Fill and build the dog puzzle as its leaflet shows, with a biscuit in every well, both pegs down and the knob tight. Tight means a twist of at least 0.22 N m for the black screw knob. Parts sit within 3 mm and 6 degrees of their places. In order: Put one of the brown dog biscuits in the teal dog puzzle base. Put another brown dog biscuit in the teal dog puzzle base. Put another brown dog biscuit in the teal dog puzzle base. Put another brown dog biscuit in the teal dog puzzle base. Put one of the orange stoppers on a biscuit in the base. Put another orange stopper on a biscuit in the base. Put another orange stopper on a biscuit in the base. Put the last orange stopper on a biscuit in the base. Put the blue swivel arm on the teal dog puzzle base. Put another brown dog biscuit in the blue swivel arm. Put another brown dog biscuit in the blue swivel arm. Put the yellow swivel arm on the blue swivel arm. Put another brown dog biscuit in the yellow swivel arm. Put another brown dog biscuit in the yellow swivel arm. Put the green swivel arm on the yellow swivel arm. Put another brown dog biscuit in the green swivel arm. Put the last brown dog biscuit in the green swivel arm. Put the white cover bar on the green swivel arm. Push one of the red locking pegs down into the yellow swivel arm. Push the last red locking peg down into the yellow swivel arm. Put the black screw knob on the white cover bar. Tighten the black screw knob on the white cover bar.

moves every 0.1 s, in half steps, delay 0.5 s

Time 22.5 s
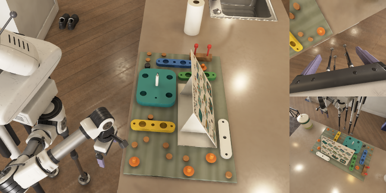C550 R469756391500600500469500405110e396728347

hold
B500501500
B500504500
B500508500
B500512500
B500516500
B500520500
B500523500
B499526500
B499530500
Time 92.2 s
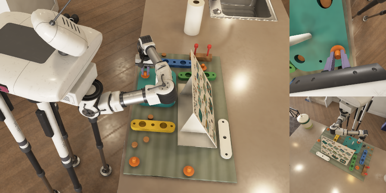C550 R507794543500600501400500507019e529734456

hold
hold
hold
R500500500500500500521
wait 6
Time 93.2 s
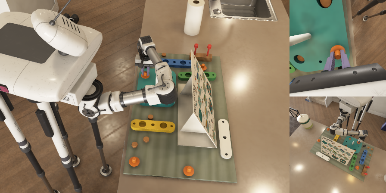C550 R507794543500600501400500507019e530734456

hold
R499478502
R498452499500498500500
R500434482500496500500
R501430460500494500504
R498452431500494500500
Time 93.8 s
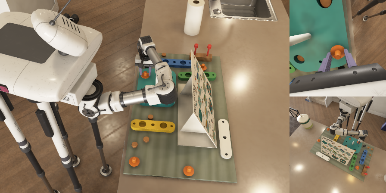C550 R507794543500600501400500507040e530734456

R496478410498494499500
R496492401497496501500
R497496399499496502500
R499498400499494502500e472526399
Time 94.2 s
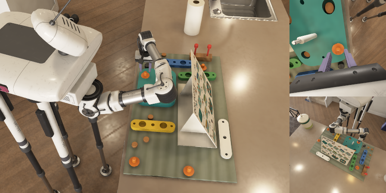C550 R506783541500600501400500505040e528730454

R499498400499494502500e468532402
R506500399500496500500e459534401
R511500399498496499503e443522398
R515502399497494501500e431516400
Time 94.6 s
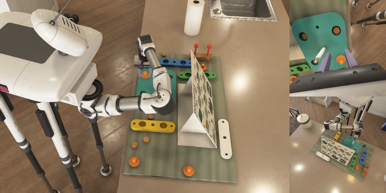C550 R506778521501600500400501501044e525728436

R517502400499494502500e416502403
R519502399500496500495e402488407
R521500400498496499496e400492420
R520502402497494501500e399498430
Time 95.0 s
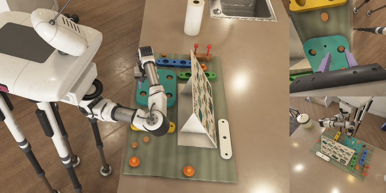C550 R507778499501600501400501497044e518735413

R521504400499494502506e400504440
R523502401500496500500e400500449
R523504401500496500500e405500461
R525504402498496499500e410494473
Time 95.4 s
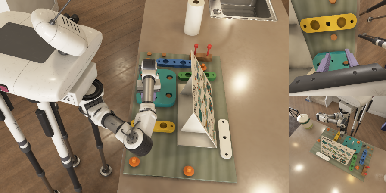C550 R511778477500600501400501493047e499736392

R525500402498496499500e418492479
R524502404498494499500e434508483
R524504404498494499504e443510488
R525504402500496500500e447502492
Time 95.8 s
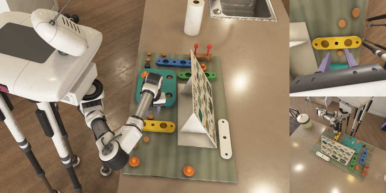C550 R515778458500600501401500489043e477736378

R527500401500496500500e451480499
R535502405498494499500e472486501
R547506412498494499500e500504500
R564510427500494500500
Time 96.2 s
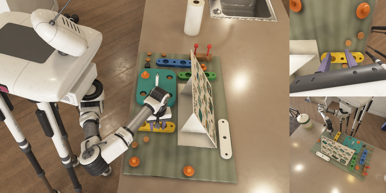C550 R521779435500600501401500485043e460737372

R578510439498492499500
R586512448498492499500
R589514457498492499503
R581522463498494499500
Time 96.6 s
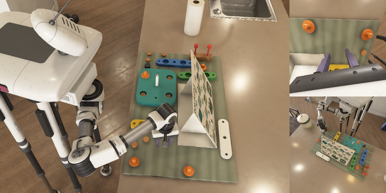C550 R529780413500600501402500481047e450735371

R563528470498494499500
R537534486
R516536499499500497503
R505524503499500497495
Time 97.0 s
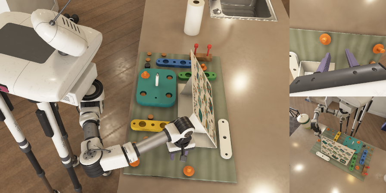C550 R543782401500600501403500476047e459738372

R501508503500500500500
hold
hold
hold
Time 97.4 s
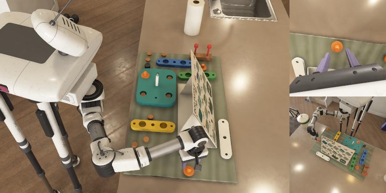C550 R557789395500600500404500473050e469741374

R502516501
R500532500500500500495
R500540500
R500538500
R502524501501498498500
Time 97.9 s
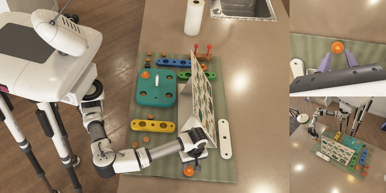C550 R557791395500600500404500473045e470743373

hold
R500500500500500500500
hold
hold
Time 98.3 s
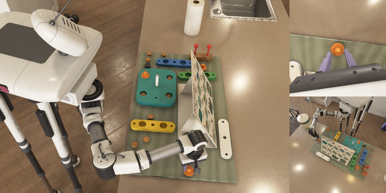C550 R557796395500600500404500473040e470746373

R500500500500500500495
hold
hold
hold
R500500500500500500495
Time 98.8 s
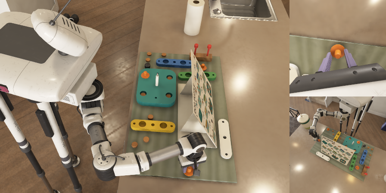C550 R557799395500600500404500472040e469747373

hold
R500500500500500500495
hold
R500500500500500500495
hold
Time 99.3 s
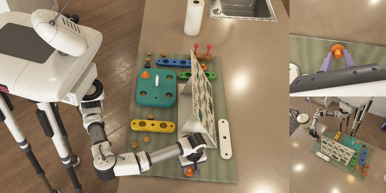C550 R557799395500600500404500472030e469747373

R500500500500500500495
hold
R500500500500500500495
hold
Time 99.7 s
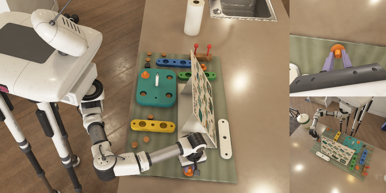C550 R557799395500600500404500472020e469747373

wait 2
R498476499
R496450500
R483430511
R465424524
R440448541
R422478554
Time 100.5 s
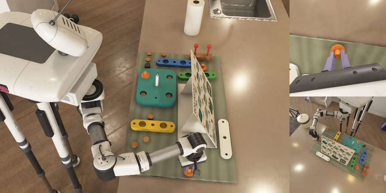C550 R557799395500600500404500472019e469747373

R421492560
R428494568
R448494581
R466496593
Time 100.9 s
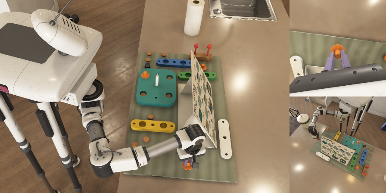C550 R553786397501600500404501472019e467740373

R487500602
R504502604
R511502603
R511500603
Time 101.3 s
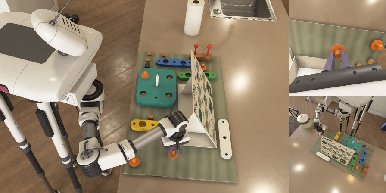C550 R538782408501600500404501472019e456738371

R512500601
R513500600
R511498599
R508498600e581498548
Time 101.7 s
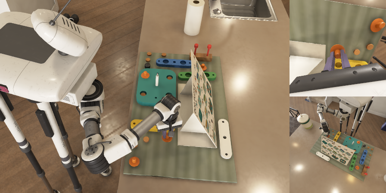C550 R533782432500600500404500472019e463733374

R510500600e588514551
R514502602e585506561
R512500601
R510496600
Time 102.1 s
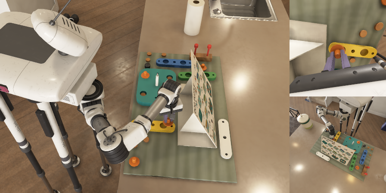C550 R535782454500600500404500472019e480728382

R510496600e573516575
R509502598e571528576
R507520581
R505536559
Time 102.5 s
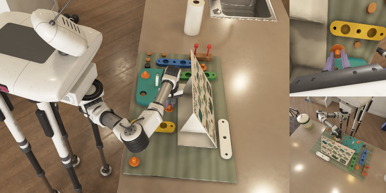C550 R537782476500600500404500472019e499728394

R501542532
R500540509
R500524500
hold
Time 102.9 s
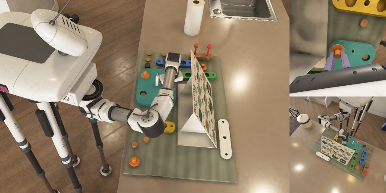C550 R539781495500600500404500472019e514730411

hold
hold
hold
R500502500
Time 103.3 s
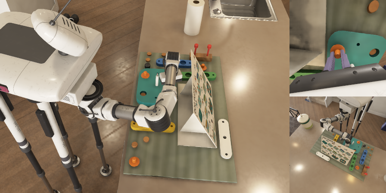C550 R539790506500600500404500472019e519733418

R500506500
R500508500
R500508500
R500508500
R500510500
R500510500
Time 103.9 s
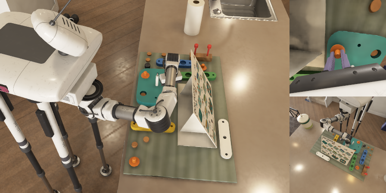C550 R539791506500600500404500472019e519733418

R501508498
R501506498
hold
R500500500
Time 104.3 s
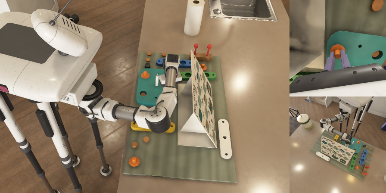C550 R539793506500600500404500472019e520734418

hold
hold
hold
hold
R500500500500500500521
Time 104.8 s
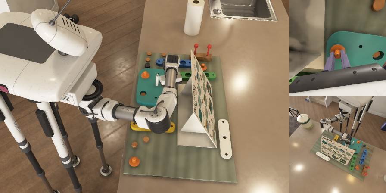C550 R539794506500600500404500472019e520735418

hold
hold
hold
hold
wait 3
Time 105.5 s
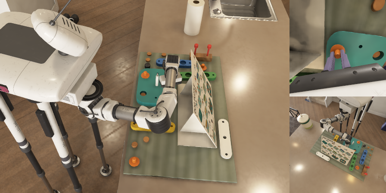C550 R539794506500600500404500472019e520735418

R500478500
R499454497500502500504
R493438478500504500500
R485440456500504500500
R479462432500504500500
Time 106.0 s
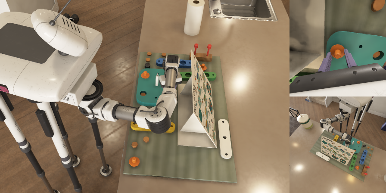C550 R539794506500600500404500472040e520735418

R474488416500504500505
R472500408499504502500
R470498407499504502497
R470496407500504500500
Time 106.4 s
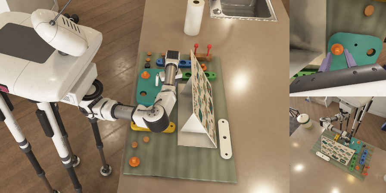C550 R539784503500600500403501474040e517731416

R468496406500504500500
R468498406499504502507
R470500407499504502500
R470500407499504502500
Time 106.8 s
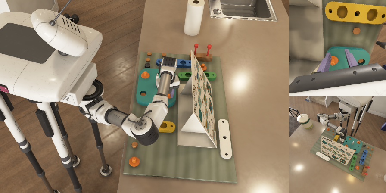C550 R533781485500600501403501477045e506730401

R468500406499506502500e398510453
R464500406e386494462
R460502409500504500500e388506468
R453504414500504500505e383506477
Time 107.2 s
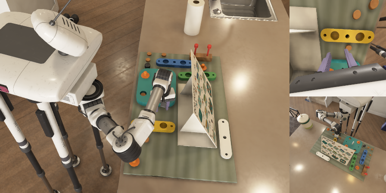C550 R526780464501600501402501480042e489734385

R449508416499504502500e377498489
R446510419497504501500e383512494
R443512420497504501500e381510502
R441512419500504500500e377502514
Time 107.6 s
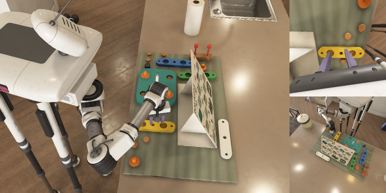C550 R519780443500600501401500483042e467737374

R442510422500504500500e385510520
R448514432499504502503e402502527
R458524446499504502500e422498527
R477530470e458506514
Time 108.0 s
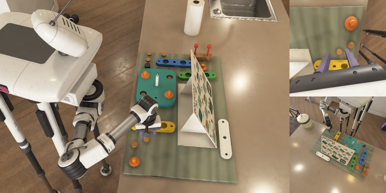C550 R508782425500600501401501486047e440739370

R494534490500500500495e487514502
R501522498
R500506500
hold
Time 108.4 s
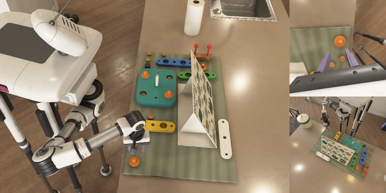C550 R496785409500600501401500489047e415741374

hold
hold
R500518500
R498536499498500499495
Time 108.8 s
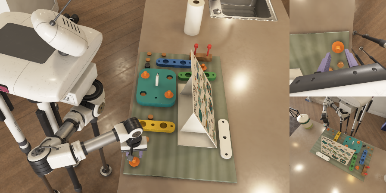C550 R494790406500600501401500489045e410743376

R498544499
R497540501
R497524501500500500505
R500508500
hold
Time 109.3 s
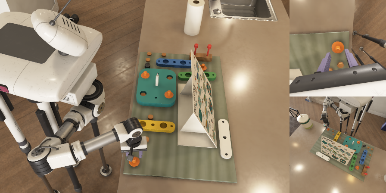C550 R494792406500600501401500489045e409743376

hold
hold
hold
hold
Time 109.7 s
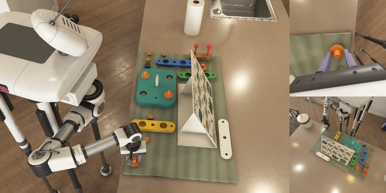C550 R494800406500600500401500489040e409747375

R500500500500500500495
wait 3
R500500500500500500495
hold
R500500500500500500495
hold
R500500500500500500495
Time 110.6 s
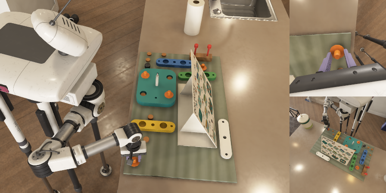C550 R494800406500600500401500489035e409747375

hold
R500500500500500500495
hold
R500500500500500500495
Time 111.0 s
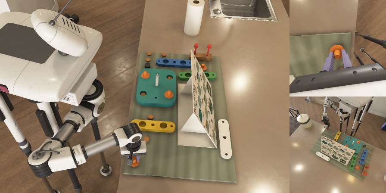C550 R494800406500600500401500489025e409747375

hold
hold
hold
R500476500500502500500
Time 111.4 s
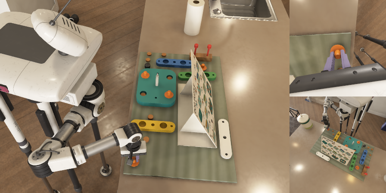C550 R494800406500600500401500489019e409747375

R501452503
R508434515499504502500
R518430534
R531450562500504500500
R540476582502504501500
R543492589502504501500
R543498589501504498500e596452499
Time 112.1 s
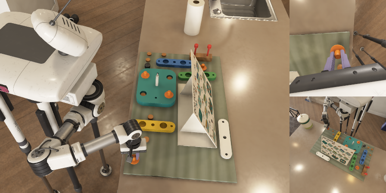C550 R494793407500600500400500491019e409745376

R543500589501504498500e606472497
R541498590e618492499
R535496591502504501500e622504504
R528494592e620502514
